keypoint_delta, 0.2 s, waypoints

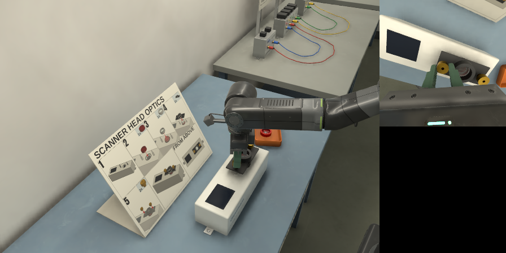R 123 724 753, 1 100 0, 11 0 99, 26. Base. Camera 1666, -2 62 79, 100 3 0

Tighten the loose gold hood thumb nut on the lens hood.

R499499499493500531506500473 B500500500
